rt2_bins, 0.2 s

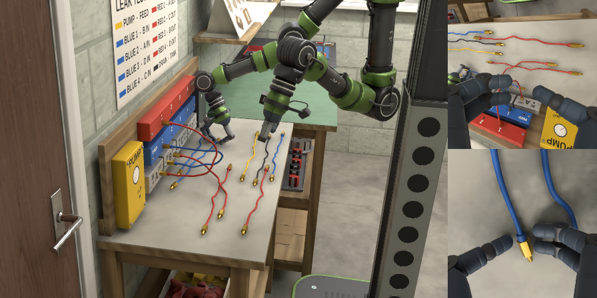R 569 -119 861, 9 -3 -100, 94 -34 9, 23, tips 0 -20 128, 12 20 130, -12 20 130. L 330 380 1113, 23 -38 -90, 17 92 -35, 24, tips 0 21 129, 12 -20 130, -12 -20 130. Base. Camera 192 1628 1614, 18 -90 -40, -98 -20 2

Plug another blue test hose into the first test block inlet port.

0 128 128 128 128 128 128 206 128 128 128 128 128 128 128 128 128 128 128 128 128 128 128 206 128 128 128 128 128 128 128 128 128 128 128 128
